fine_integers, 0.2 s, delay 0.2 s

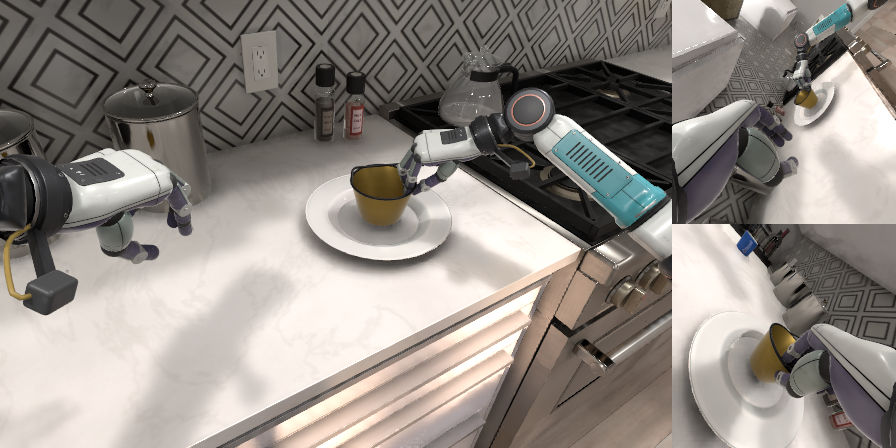R 659 -260 79, 31 16 -94, 47 83 30, 0, tips 15 45 121, 22 58 122, 7 57 122, -8 29 64, -17 31 56. L 559 175 215, 31 -23 -92, -35 88 -33, 25, tips 15 -28 121, 24 -67 123, 6 -67 123, -8 -31 78, -18 -32 70. Camera 159 218 520, 67 -42 -61, -51 -86 3
65897,-25956,7866,7685,27541,3469,0,1456,4471,12125,2246,5833,12197,689,5707,12248,-768,2893,6407,-1697,3070,5642,55865,17531,21490,-5814,27881,-4271,2479,1497,-2757,12143,2378,-6732,12293,645,-6738,12273,-842,-3128,7832,-1789,-3179,7031

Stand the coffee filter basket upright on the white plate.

65852,-25908,7318,7683,27541,3476,0,1384,5979,11420,2160,5124,11994,588,4748,11798,-792,2918,6266,-1649,3057,5744,55868,17541,21484,-5823,27879,-4269,2541,1518,-2667,12177,2348,-6755,12339,652,-6760,12248,-839,-3110,7719,-1759,-3199,7095
